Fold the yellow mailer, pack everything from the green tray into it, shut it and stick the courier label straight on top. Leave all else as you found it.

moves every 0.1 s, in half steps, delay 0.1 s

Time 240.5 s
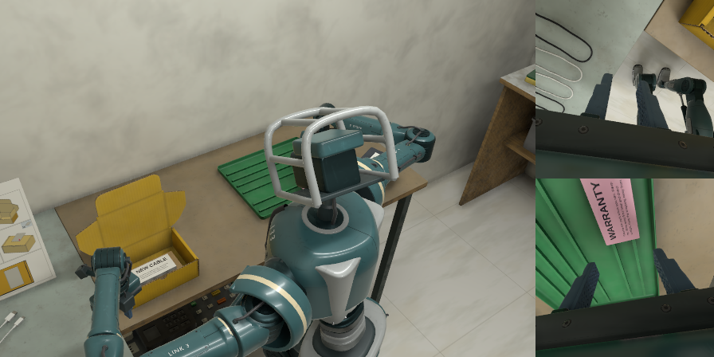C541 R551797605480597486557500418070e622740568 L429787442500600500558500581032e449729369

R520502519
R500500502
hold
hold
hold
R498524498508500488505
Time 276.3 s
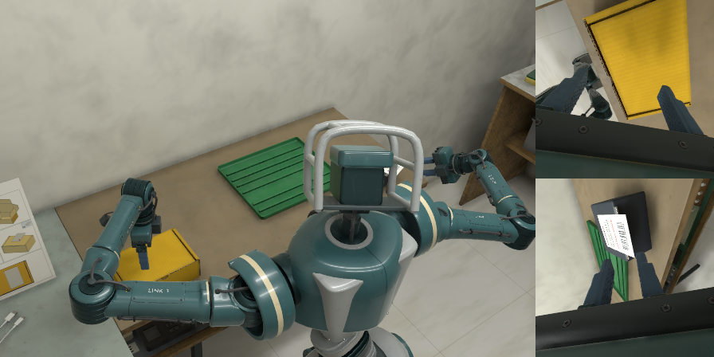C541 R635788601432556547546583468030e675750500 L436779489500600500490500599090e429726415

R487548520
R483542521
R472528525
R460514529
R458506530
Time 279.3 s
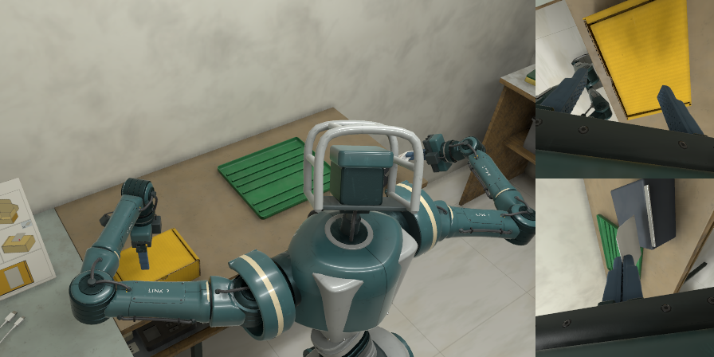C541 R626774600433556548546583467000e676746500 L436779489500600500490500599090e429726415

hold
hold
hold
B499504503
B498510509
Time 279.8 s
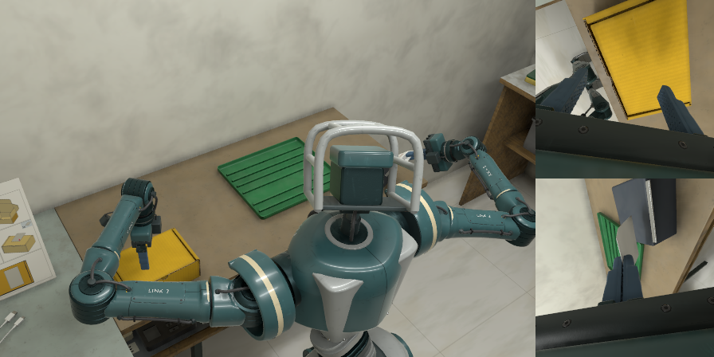C541 R625774600432556547545583467000e675747500 L436779489500600500489500599090e429726414

R498498498 B497516515
B496522521
B495527525
B494531529
B493534531
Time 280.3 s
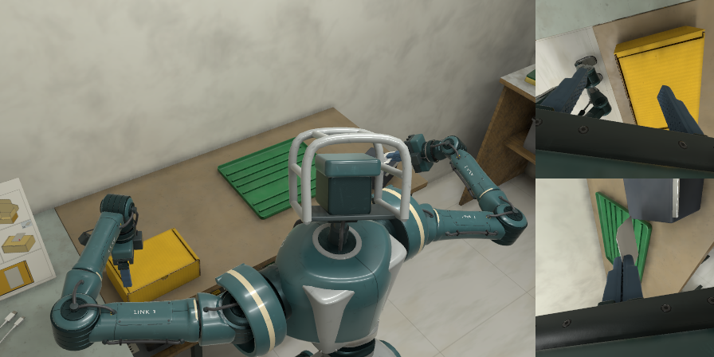C541 R604774596428556542548583471000e662747500 L424779470500600500481500598090e423726395

B493535532
B493534532
B493532531
B494529528
B495525523
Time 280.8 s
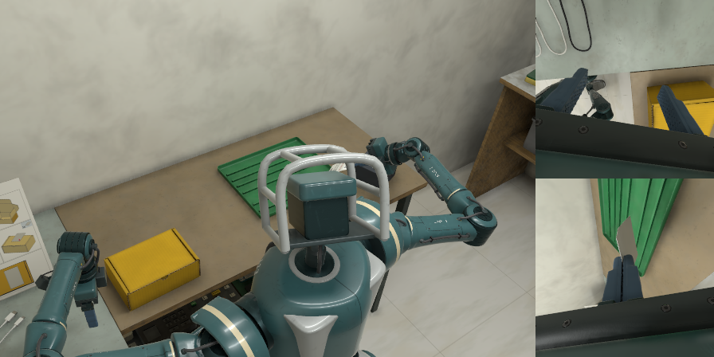C541 R574774586424556533551583477000e643746498 L410779440500600501470500595090e418726365

B496520518
B497514513
B499507507
hold
hold
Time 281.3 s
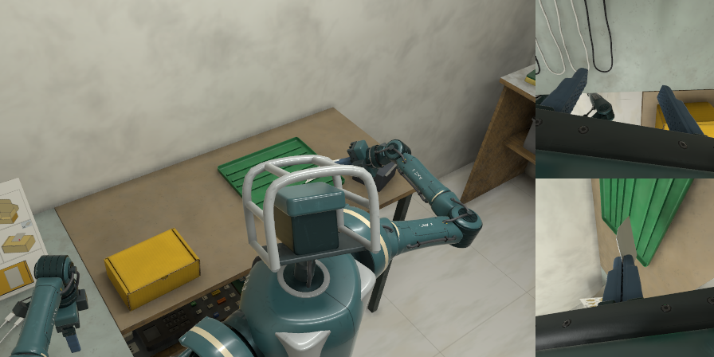C541 R564774582423556530552583479000e636746496 L406779429500600501466500594090e417726355

hold
hold
hold
hold
R492500499
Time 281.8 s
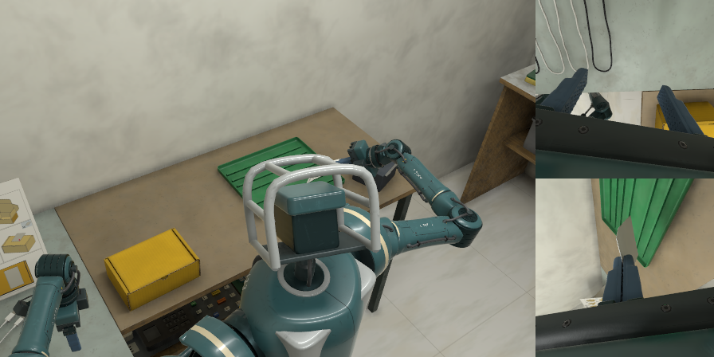C541 R564774582423556530552583479000e636747496 L406779429500600500466500594090e417726355

R449500497500506500500
R400500495500512500500
R376502497500514500500
R372504500500514500500
R372498498500514500500e456464577
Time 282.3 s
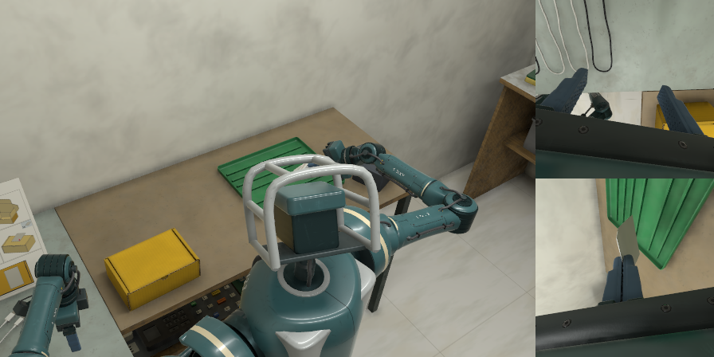C541 R540775582426556537550583474000e632739507 L406779429500600500466500594090e417726355

R369492492500512500500e447478578
R374490485500512502500
R379490480500514502500
R386492475500516500500
R391494470502516500500
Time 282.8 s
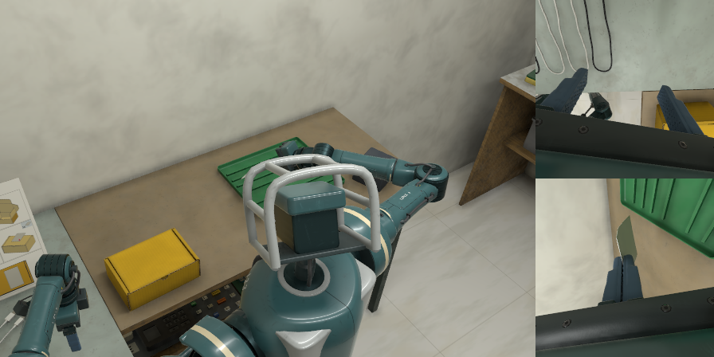C541 R506773577431557545547582468000e615734527 L406779429500600500466500594090e417726355

R397496459500514502500
R406496447500514502500
R411496434500514500500
R416498423500512500500e395492541
R422496414500512500500e392488535
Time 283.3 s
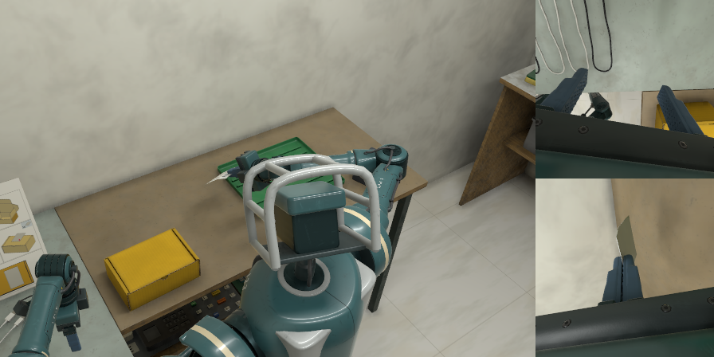C541 R481772562437556554543583463000e590732541 L406779429500600500466500594090e417726355

R429496407500512500500e383494526
R435500398500512500500e375498518
R438504389500512500500e361500506
R438504387500512500500e350504492
R435504385500512500500e345504474
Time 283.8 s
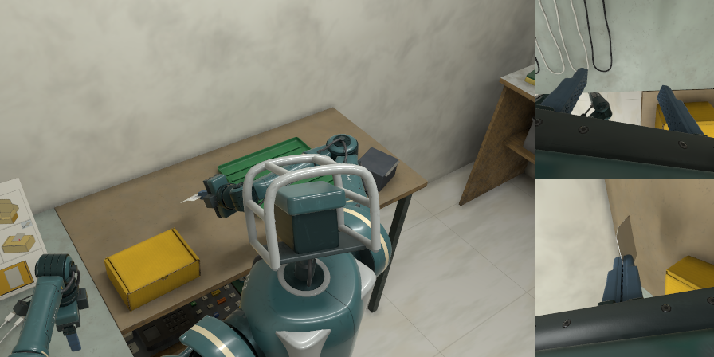C541 R463772534443556560538583459000e554732545 L406779429500600500466500594090e417725355

R432504390500512500500
R432502392500512500500e354494442 L501500508502500498460
R436506400500510500500e371468433 L508500547505494493460
R440512413500506500500e389452424 L515504587508490486460
R439518429e412452426 L519506608509488482460
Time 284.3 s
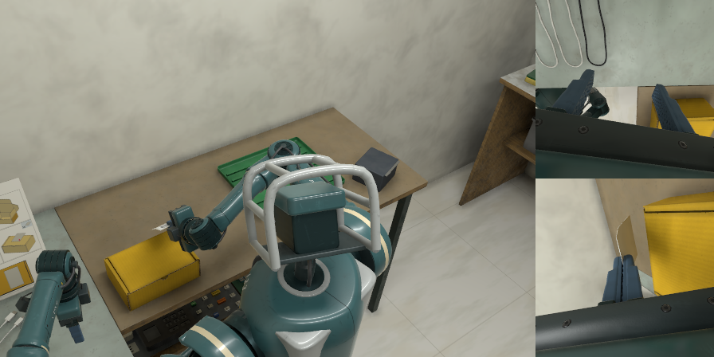C541 R446774507449556566534583456000e518727529 L408780439505600504463499593066e415725363

R445522443e432480435 L517506611511488482460
R468530459500500500500e459510461 L517506611513488481463
R494542475e478526481 L518508613513488481500
R507546484e488526490 L518508615511488482500
R510544486e490522492 L516506615511488482500
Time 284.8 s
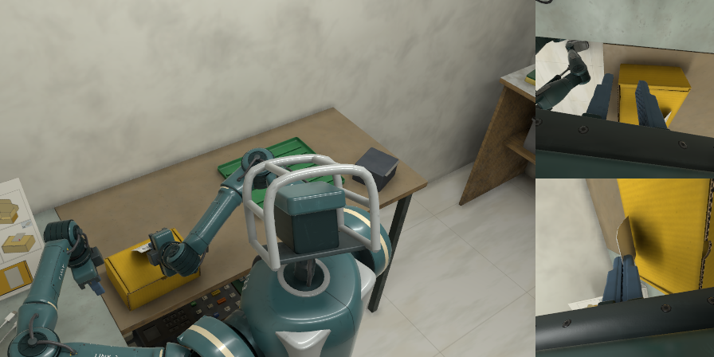C541 R439783497450556566533583455000e507728519 L413782469522597514452498588021e412727387

R511542484e487510486 L517508611513486481500
R514538485e487498484 L520508606513486481500
R512534488e490502488 L530512590510490486500
R508528490 L540512576508492488500
R503520495 L548518567508492490500
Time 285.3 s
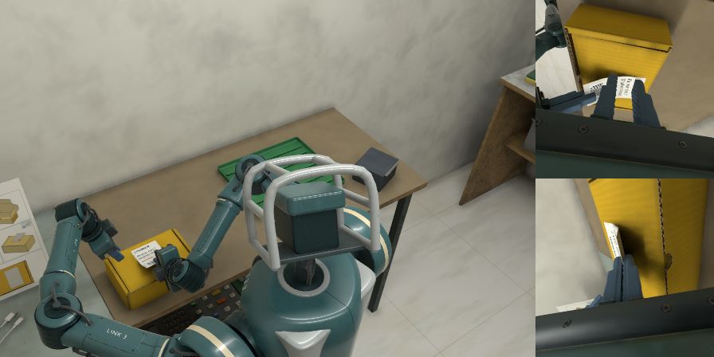C541 R442793493450556566534583456000e504730516 L420784495534591525443498582020e416733407

R501514496 L555524557507494491500
L560526554505494493500
L560524553505494493500
R500500500 L538516534
hold
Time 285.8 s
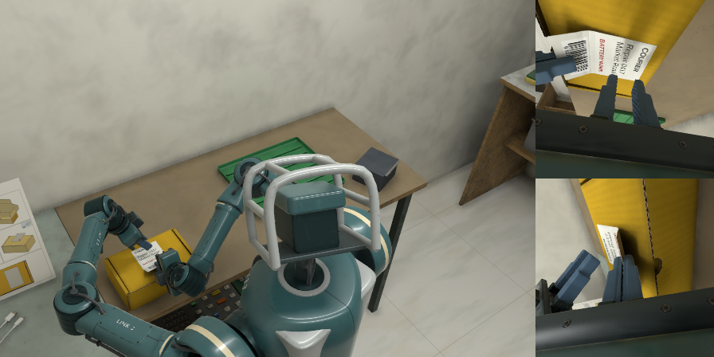C541 R442794493450556566534583455000e504731515 L434790508538587531439499579020e420738417

L500500500502500500500
hold
L500502498
L497514494
L494526491500500498500
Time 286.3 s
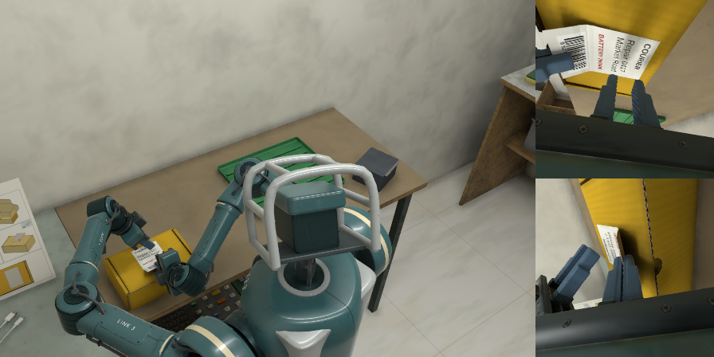C541 R442794493450556566534583455000e504731515 L434791508538587532439498579020e420738416

L495528493
L498522498
L500520500
R500500500500500500514 L502518500
R500500500500500500508
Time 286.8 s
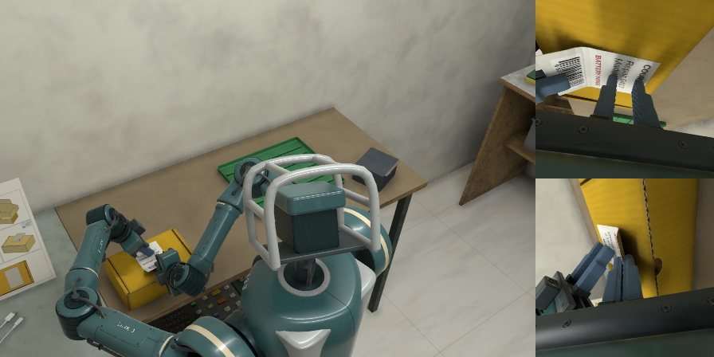C541 R442794493450556566534583455002e504731515 L433796507539586532439498579020e420741415

hold
hold
R502498498500500500507
R505494493
R508488486500500500512
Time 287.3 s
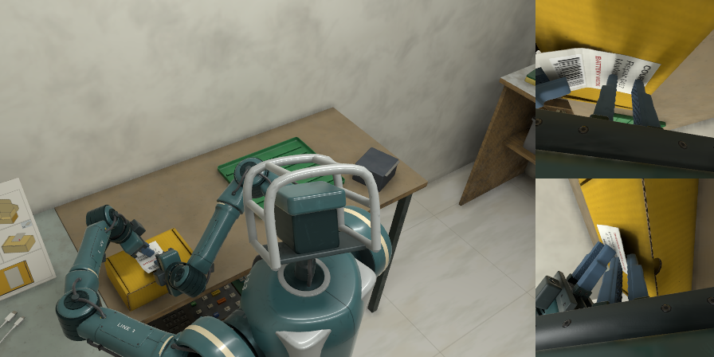C541 R443794492450556566534583455013e503731515 L433797507539586532439498579020e420742415

R514482477e492478487 L502510500500500500500
R522478472498500498511e491460483 L502506500
R528474473490494490500 L504494497
R533470480482490479500 L507482495
R545468502476486470500 L517474481
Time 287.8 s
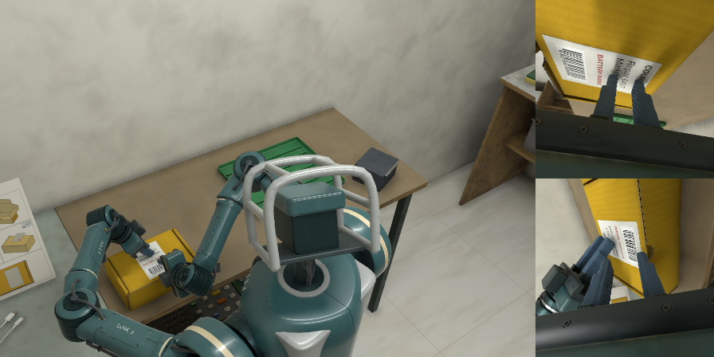C541 R449788486452564560541577451032e505723515 L434795506539586532439498579020e420741414

R555470525471482464500 L526478465
R560474540469480463500 L531492454
R562476544467480463540 L530506452e484492452
R563478550468480465540 L520516466
R565480556469482465540 L509524484
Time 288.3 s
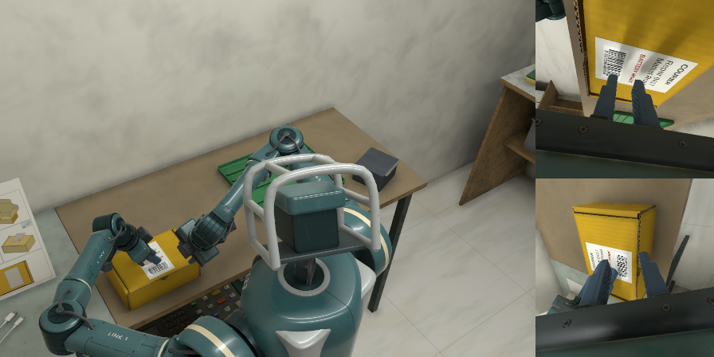C541 R465780496469590531571544445046e529716535 L441794496539586532439498579020e415739404

R566486566469482465540 L503528493
R565486570472482466535 L500524498
R569488571472482466500 L500512500
R567490568474482466500 L500510500
R542494543482488479500 L500498500
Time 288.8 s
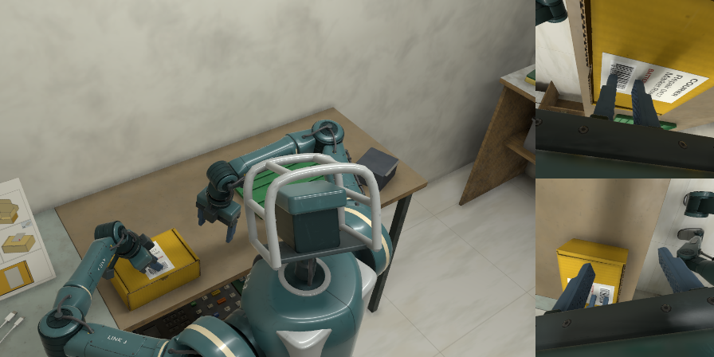C541 R483776513496600502587504452090e553719543 L441797495539586533439498579020e415740403

L497480496498500500540
L480456481500500500540
L461440464498502502540
L447446452493510509540
L442456447489518520540
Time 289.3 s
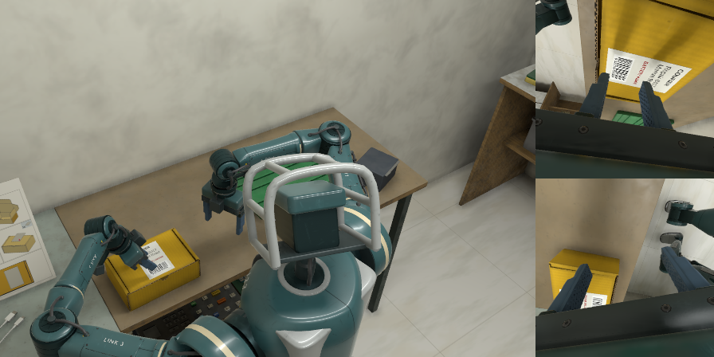C541 R485776515499600499588500453090e555720544 L434787489537588529441498581049e414735398

L439470442487526529540
L441480439483530531532
L437484442481530534500
L433480443481530534500e502460487
L439476442483532533500
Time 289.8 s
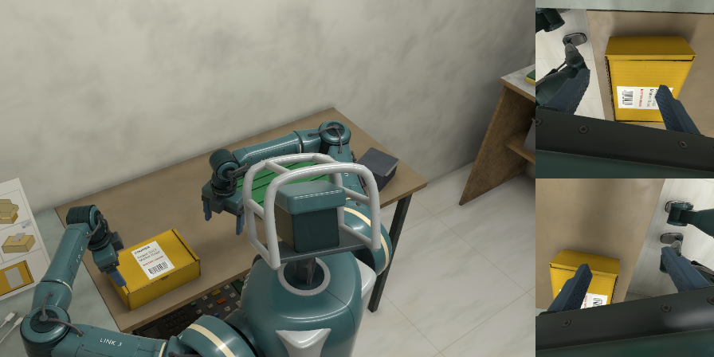C541 R485776515499600499588500453090e555720544 L417780473515598509465497594090e413725393

L448474444485530531500
L469484465489518520500
hold
L500500500498500502500
hold
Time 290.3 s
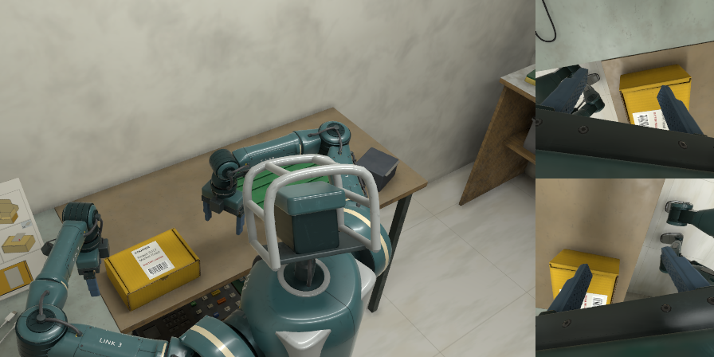C541 R485776515499600499588500453090e555720544 L410777465500600500479500598090e413721390

hold
hold
hold
hold
hold
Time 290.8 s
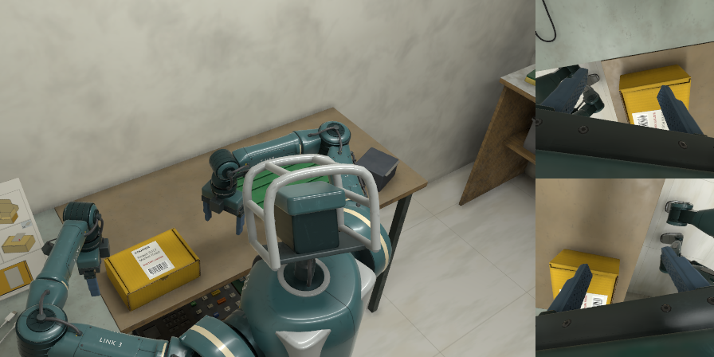C541 R485776515499600499588500453090e555720544 L410777465500600500479500598090e413721390

hold
hold
hold
hold
hold
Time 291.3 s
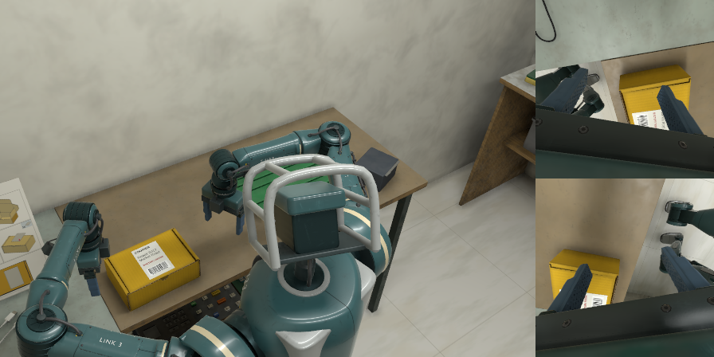C541 R485776515499600499588500453090e555720544 L410777465500600500479500598090e413721390

done
